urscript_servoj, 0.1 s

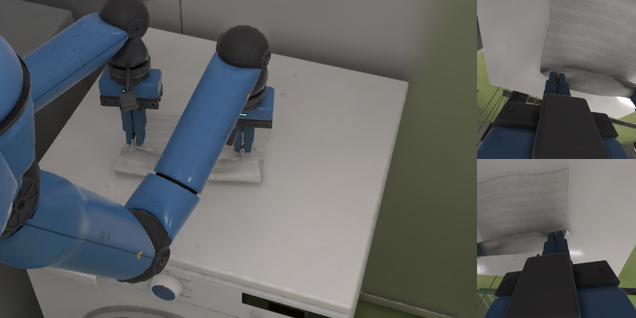R joints 12 24 96 4 -112 -24, 578 -308 931, 14 3 -99, 23 -97 0, 6. L joints -34 43 61 6 -110 49, 541 -126 925, -13 -3 -99, 23 -97 0, 6. Torso joints 677. Camera -246 -562 1820, 65 21 -73, 31 -95 1
servoj([0.2109, 0.4240, 1.6688, 0.0679, -1.9604, -0.4115]) # right
rq_move(238) # right
servoj([-0.5990, 0.7554, 1.0715, 0.1057, -1.9120, 0.8587]) # left
rq_move(238) # left
set_torso([0.677])

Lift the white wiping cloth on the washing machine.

servoj([0.2334, 0.3726, 1.7691, 0.0982, -1.9542, -0.4187]) # right
rq_move(241) # right
servoj([-0.6226, 0.7261, 1.1547, 0.0889, -1.9556, 0.8812]) # left
rq_move(242) # left
